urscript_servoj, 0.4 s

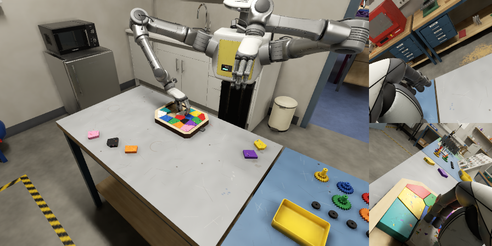R joints 104 79 -134 130 -150 -5 -135, 412 -210 893, 11 19 -98, 28 93 22, 42, tips 14 21 134, 26 79 135, 7 80 135, -11 47 60. L joints 103 61 -68 119 80 -89 80, 615 117 1240, 0 0 -100, -100 0 0, 104, tips 9 10 133, 25 -112 135, 7 -113 135, -11 -113 131. Torso joints 705. Base. Camera 1339 233 1543, -74 -34 -58, -42 91 0
servoj([1.8077, 1.3824, -2.3309, 2.2607, -2.6210, -0.0937, -2.3642]) # right
rq_move(151) # right
set_thumb([0.014, 0.021, 0.134]) # right
set_index([0.026, 0.079, 0.135]) # right
set_middle([0.007, 0.080, 0.135]) # right
set_ring([-0.011, 0.047, 0.060]) # right
servoj([1.7911, 1.0706, -1.1794, 2.0710, 1.4030, -1.5552, 1.4041]) # left
rq_move(0) # left
set_thumb([0.009, 0.010, 0.133]) # left
set_index([0.025, -0.112, 0.135]) # left
set_middle([0.007, -0.113, 0.135]) # left
set_ring([-0.011, -0.113, 0.131]) # left
set_torso([0.705])
set_base([0.000, 0.000, 0.0000])

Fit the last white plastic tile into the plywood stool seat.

servoj([1.7992, 1.3802, -2.3234, 2.2592, -2.6074, -0.0903, -2.3793]) # right
rq_move(187) # right
set_thumb([0.014, 0.036, 0.132]) # right
set_index([0.024, 0.072, 0.133]) # right
set_middle([0.006, 0.073, 0.133]) # right
servoj([1.7900, 1.0706, -1.1801, 2.0721, 1.4016, -1.5546, 1.4053]) # left
set_torso([0.706])
